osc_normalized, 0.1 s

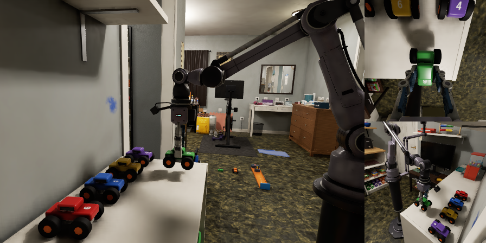R 470 -90 88, 0 1 -100, 0 -100 -1, 39. Camera 358 571 296, 16 -97 -17, -99 -16 3

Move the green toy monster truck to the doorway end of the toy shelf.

[-0.006, -0.084, -0.027, 0.000, 0.000, 0.000, 0.44]
